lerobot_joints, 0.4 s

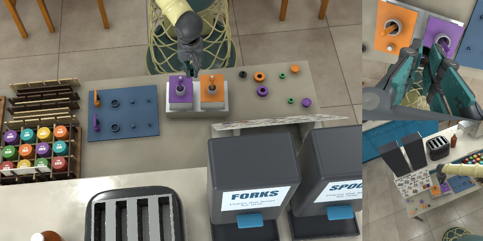R joints 152 7 32 97 -22 -63 40, 707 -5 1055, 1 1 -100, -6 -100 -1, 12. Torso joints 480. Camera 1534 -13 2289, -46 -3 -89, 5 100 -5
{"j1.pos": 152.0, "j2.pos": 6.6, "j3.pos": 32.0, "j4.pos": 96.9, "j5.pos": -21.8, "j6.pos": -62.7, "j7.pos": 39.9, "grip.pos": 11, "t1.pos": 480.1}

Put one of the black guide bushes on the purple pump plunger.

{"j1.pos": 151.8, "j2.pos": 9.4, "j3.pos": 29.5, "j4.pos": 96.4, "j5.pos": -23.6, "j6.pos": -63.7, "j7.pos": 37.1, "grip.pos": 7, "t1.pos": 480.1}
